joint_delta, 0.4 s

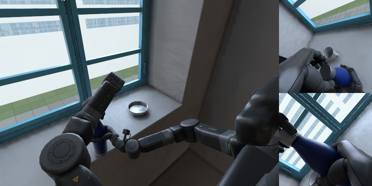R joints 59 17 -86 83 144 48 11, 613 69 139, 56 83 -1, 83 -56 0, 49, tips 14 7 125, 21 75 125, 4 69 125, -13 73 122, -28 94 107. L joints 98 5 -83 62 56 -106 94, 597 50 256, 0 0 -100, -71 -70 0, 48, tips 16 -15 125, 21 -78 126, 4 -78 126, -12 -78 122, -27 -80 109. Torso joints 373. Camera 62 248 726, 63 -56 -53, -65 -76 2

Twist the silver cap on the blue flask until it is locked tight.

R500500500500503500499485t499524499i500486498m500494497r500493498l500493502 L498498499498499502499487t500493500i500506500m500507500r500505500l500506500
